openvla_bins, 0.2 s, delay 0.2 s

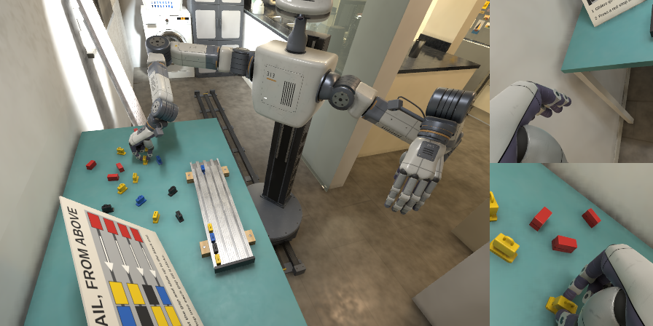R -395 -22 953, -7 75 66, -98 8 -19, 3, tips 15 33 124, 16 59 126, 7 43 74, -10 40 66, -21 39 60. L 374 66 606, -7 75 66, 54 -53 66, 96, tips 15 12 123, 21 -106 124, 4 -106 125, -13 -107 122, -28 -104 102. Base. Camera 663, 7 -75 -66

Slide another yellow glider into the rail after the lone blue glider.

128 124 124 128 128 128 0 129 131 127 128 125 126 128 128 127 128 128 126 128 128 126 128 128 128 128 128 128 255 128 128 128 128 128 128 128 128 128 128 128 128 128 128 128 128 128 128
